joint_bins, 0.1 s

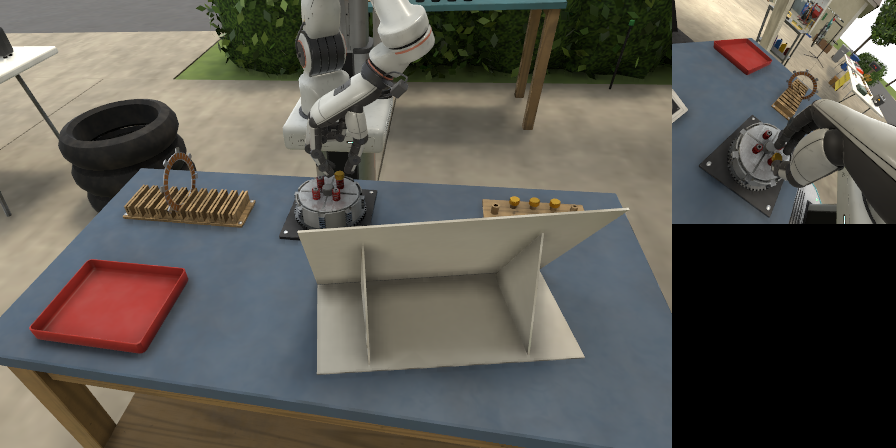R joints -33 11 109 -63 95 100, 507 131 120, 2 -1 -100, 12 -99 1, 20, tips 21 46 177, 33 87 178, 9 87 178, -14 57 94, -30 56 84. Torso joints 475. Base. Camera 1304 316 636, -75 -19 -64, -19 98 -7

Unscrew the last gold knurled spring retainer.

134 140 112 132 152 143 37 128 128 128 128 128 128 128 128 128 128 128 128 128 128 128 128 128 128 128
